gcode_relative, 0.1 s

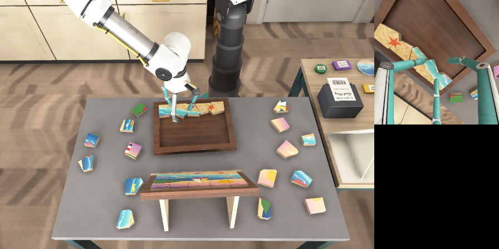R 203 -385 882, 0 0 -100, -26 -97 0, 62, tips 0 -38 199, 33 19 199, -32 18 199. Base. Camera 766 -687 1734, -48 29 -83, 53 85 -2

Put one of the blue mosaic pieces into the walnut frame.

G91 G1 X-5.6 Y-19.4 Z0.0 A0.0 B0.0 C3.6 S54.2
